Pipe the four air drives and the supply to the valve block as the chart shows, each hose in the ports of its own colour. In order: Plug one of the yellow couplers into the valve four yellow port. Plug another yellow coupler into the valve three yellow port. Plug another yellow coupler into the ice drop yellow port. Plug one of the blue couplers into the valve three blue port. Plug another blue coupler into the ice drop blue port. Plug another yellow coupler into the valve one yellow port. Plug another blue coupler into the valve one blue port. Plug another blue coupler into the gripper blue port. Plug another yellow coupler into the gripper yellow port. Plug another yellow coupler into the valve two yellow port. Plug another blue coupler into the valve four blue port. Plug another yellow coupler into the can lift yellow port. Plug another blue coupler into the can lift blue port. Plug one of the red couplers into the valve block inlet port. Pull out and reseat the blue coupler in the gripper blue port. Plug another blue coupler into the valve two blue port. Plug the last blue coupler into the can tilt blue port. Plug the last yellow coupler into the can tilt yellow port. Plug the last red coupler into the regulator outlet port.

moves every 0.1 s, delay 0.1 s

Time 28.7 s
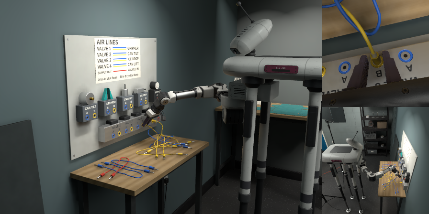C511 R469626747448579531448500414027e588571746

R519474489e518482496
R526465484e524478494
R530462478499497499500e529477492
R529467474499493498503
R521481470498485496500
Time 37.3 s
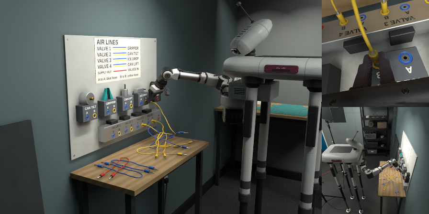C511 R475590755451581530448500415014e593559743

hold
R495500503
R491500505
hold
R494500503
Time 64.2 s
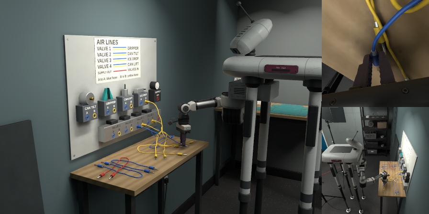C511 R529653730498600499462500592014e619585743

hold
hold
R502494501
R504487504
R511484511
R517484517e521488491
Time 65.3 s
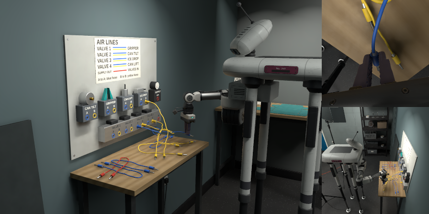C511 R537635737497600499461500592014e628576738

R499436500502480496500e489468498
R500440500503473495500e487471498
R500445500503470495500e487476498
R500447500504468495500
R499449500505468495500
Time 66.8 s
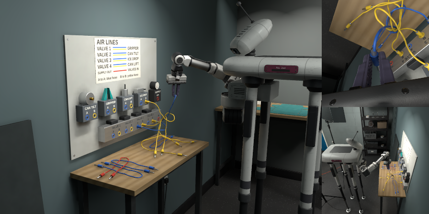C511 R514575731492596526405500470014e601549738

R456507490505469504500
R461512492504469504500
R473520495504472504500
R481526500503476504500
R480528508502482504500e500527509
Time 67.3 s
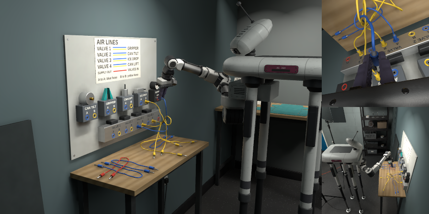C511 R494580727474593525433501426014e589556742

R473525515501488502500e491520506
R473517515500494501500e487511503
R480509511
R490503506
R497501502
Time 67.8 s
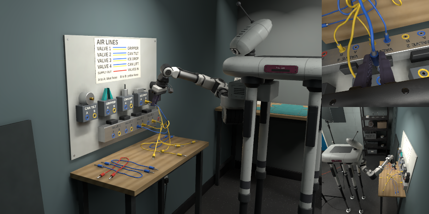C511 R483590733466592521448500414014e585565745

hold
hold
R493497507
R487495513
R485496513
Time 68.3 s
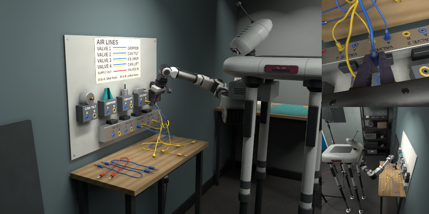C511 R481590735466592521448500415014e584565745

R487499509
R490500506
R492500505
R492500505
R491500505
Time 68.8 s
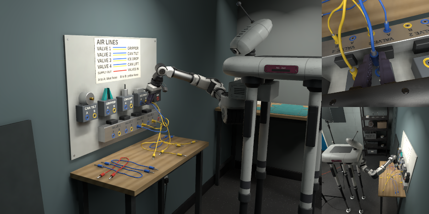C511 R475589739466592521448500415014e579565744

R489500506e492497498
R489499507
R492499506
hold
R499500502
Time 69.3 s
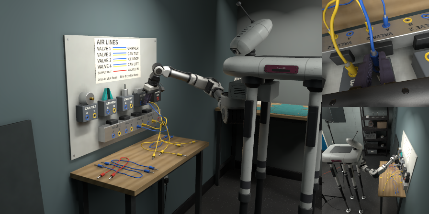C511 R471589741466592520448500414014e575564744

hold
hold
R496500503
R492499506
R489500508
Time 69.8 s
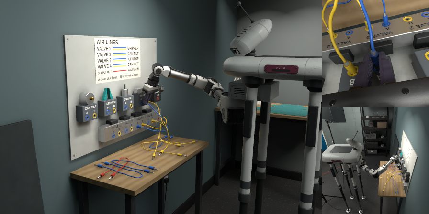C511 R470589742466592520448500414014e575565744

R487500509
R489500507
R493500505
hold
hold
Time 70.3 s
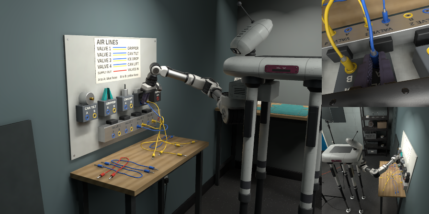C511 R468589743467592520448500415014e571565743

R498500501
R501501500501500502513
hold
R501500500
hold
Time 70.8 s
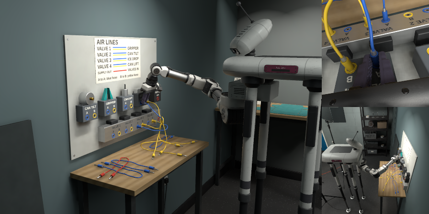C511 R468589744466592521448500415022e572565743

hold
hold
R504494497
R510487494e508491499
R521477487e515484498
R532472480500501500506
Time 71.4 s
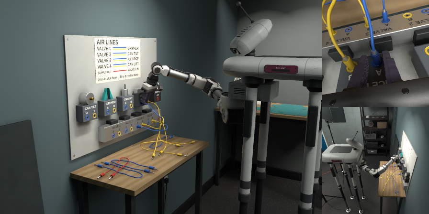C511 R469587742465592521448500414027e574564743

R541475470500504499500
R546484463499509498517e528486498
R546499457498515498500e525484496
R543512454498520497520e519485495
R536529456497524497500e508490496
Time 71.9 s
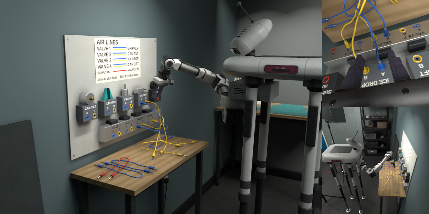C511 R489578727469592524439500421044e586556742

R527542461497526497510e499493497
R517551469496525497500e491498499
R510551477497521498504e486502500
R505540485497515498500e487505501
R502526492498510499500
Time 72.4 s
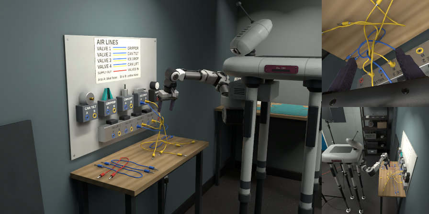C511 R501598710484594529412500452071e586553741

R501513496
hold
hold
hold
R503500498500496500495
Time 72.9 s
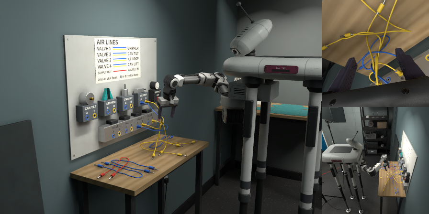C511 R502605707487595529409500460071e583555741

R508501494500491500483
R516503487499482500500
R521504482499475499473
R522506478499470499500e521519507
R519508477499468499493e518520506
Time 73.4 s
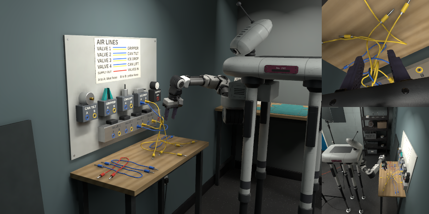C511 R508606702481595524423500436044e589559743

R514511476499467499500
R509514476499467499500
R502517475499467498500
R496519475500467498500
R490521474500467499500e481523504
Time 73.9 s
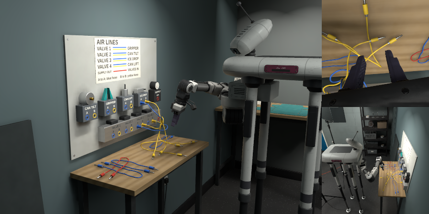C511 R513612690473596509470500405036e593571746

R487522475500467499497e479521503
R485523476499467499500e477521501
R483522478500467498500
R481520481500467499500
R479518486500467499500
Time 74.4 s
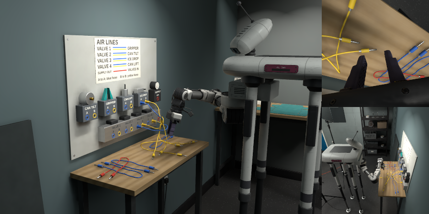C511 R506624678474596494526501403033e582582748

R477515492500467499500
R474512498500467499500
R471509505501467499500e479509496
R469508510501467499500
R469509513501469500500
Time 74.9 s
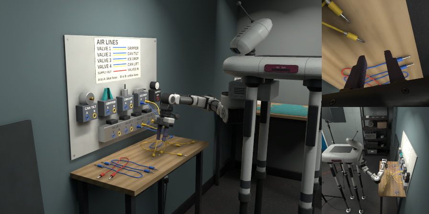C511 R493630676484597482574500433033e570590746

R472513513500473500500
R481520512500481500500
R491525510501490500500
R500521511
R503511514500499501500e512505503
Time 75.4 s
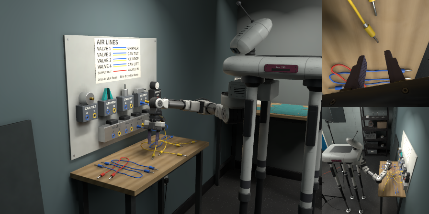C511 R483639682491597478593500462033e563596744

R503504511e510500503
R502501505
hold
hold
hold
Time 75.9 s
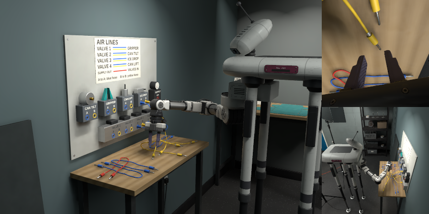C511 R484641685491597478593500463033e566597745

R499505500499501500500
R499511500497501501500
R498521500495502502500
R498528501493502503500
R499529501494502503500
R500525502
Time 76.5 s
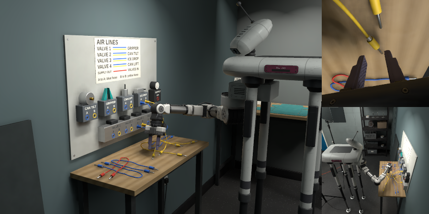C511 R483648686488595472592500460033e570605744

R501518502499501501500e506509499
R501513502e504503500
R501508501
hold
R500500500
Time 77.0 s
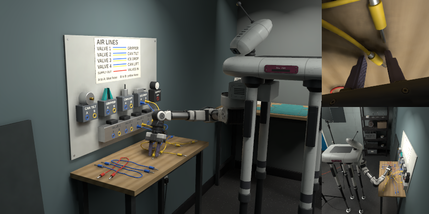C511 R484657687486594469591500459033e573610744

R500499500500500500467
hold
R500500500
hold
hold
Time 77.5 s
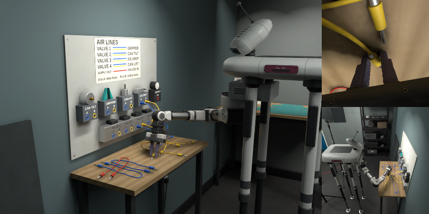C511 R484657687486594469591501459015e573610744

hold
hold
hold
R500494499
R499485496
R498471492499499500500
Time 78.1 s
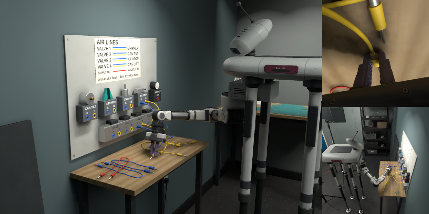C511 R484656686486594469591500459014e573610744

R497461487498499501500
R497454482495499502500e490484501
R497452476493498503500e489485500
R497451474491498503500e488487499
R497452472491498504500
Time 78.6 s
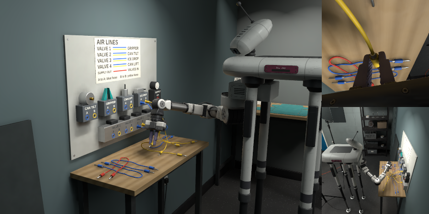C511 R482635678484591462592501461014e568603744

R497454471491498504500
R497457471492498503500
R496461471492499502500e483489496
R495464471493499502500e483488496
R495466472494499503500e483488495
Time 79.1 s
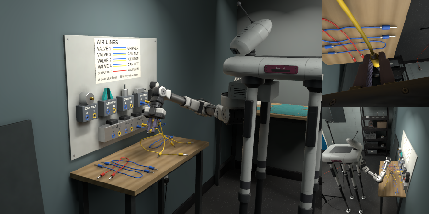C511 R481613664480584450593500463014e561598743

R496468472494500503500e483490494
R496470472494500502500e482489493
R496471472494500502500e483488493
R495471472495500502500
R495471473495500502500
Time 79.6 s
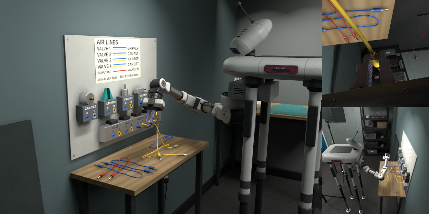C511 R479597650477578442593500464014e552592740

R496477477495500502500
R497483484
R499491490
R500496495499500500500
hold
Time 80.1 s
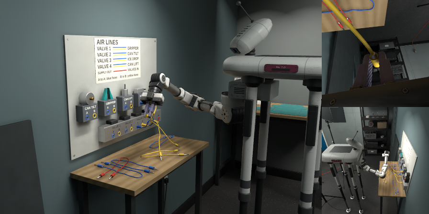C511 R477589642476575438593500464014e546587737

hold
hold
hold
hold
hold
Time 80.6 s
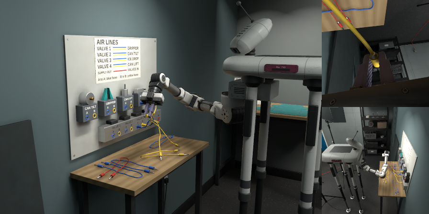C511 R477589642476575438593500464014e546588737

hold
hold
R496498495499501500500
R490494491
R484489486498502501500
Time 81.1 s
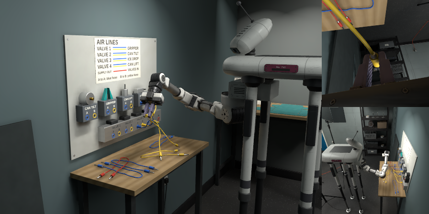C511 R476588641475574438593500463014e545588736

R479485483498503501500e483487489
R477484480497504502500e483485488
R476483480497504502500
R476483480497504502500
R475483480497504501500
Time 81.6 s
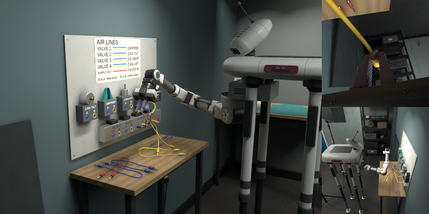C511 R466581634471572437591500459014e537581731

R475484480497503501500
R476484480497503501500e483486483
R476483480497504502500
R476483481498504502500
R480487485498503502500
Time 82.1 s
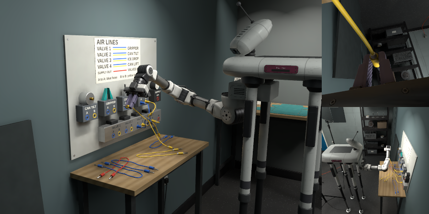C511 R454572624466568435589500454014e528575722

R485491489
R491495493499502501500
hold
hold
hold
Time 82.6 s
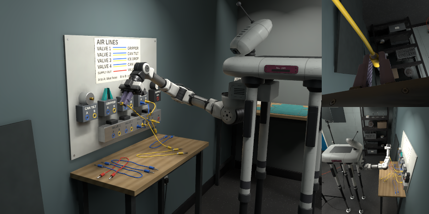C511 R449569620464567436587500451014e524572717

hold
hold
hold
hold
hold
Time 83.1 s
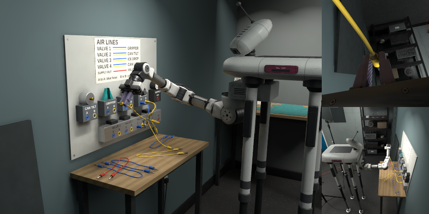C511 R449569620464567435587500451014e524572717

hold
hold
hold
hold
hold
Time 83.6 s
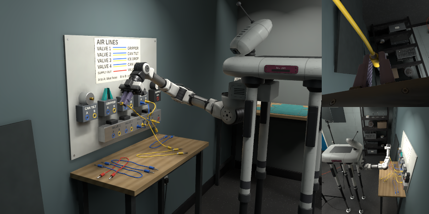C511 R449569620464567435587500451014e524572717

hold
hold
hold
hold
hold
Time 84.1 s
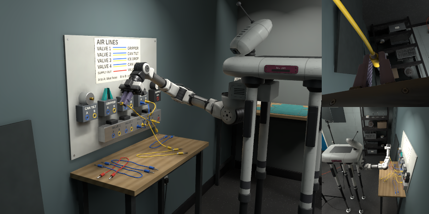C511 R449569620464567435587500451014e524572717

hold
hold
hold
R497495496499501500500
R495487491499502501500
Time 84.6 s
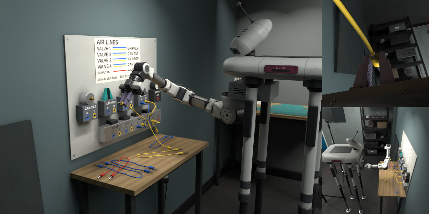C511 R449569620464567435587500451014e524572717

R492479484498504502500
R490473480498505502500e493480485
R489470478497505502500e492478482
R488468477497505502500e493478481
R488469477497505502500e493481480
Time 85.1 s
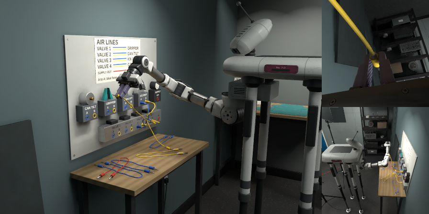C511 R445557612458564436584500445014e521565711

R488469477497505503500e494479479
R488469477497506503500
R489469477497506503500
R489469477497505503500
R489469477496505503500e489492473
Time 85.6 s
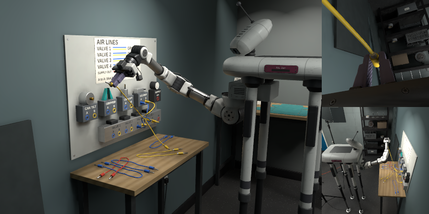C511 R440543602450560437579501438014e518555701

R491472477496504503500e489497475
R493477478497503503500e490499477
R495488487e494499486
Re498501495
R498500503499501500500
